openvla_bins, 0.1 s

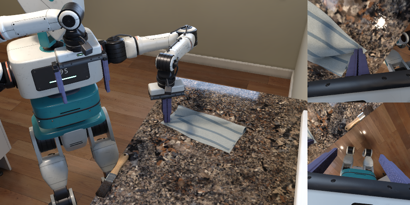R -215 -30 1083, 4 80 60, -92 27 -29, 128. L 51 64 1360, 3 80 60, -98 15 -14, 1. Camera 1803, -4 -80 -60

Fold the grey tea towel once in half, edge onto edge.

128 128 128 128 128 128 255 128 128 128 128 128 128 60
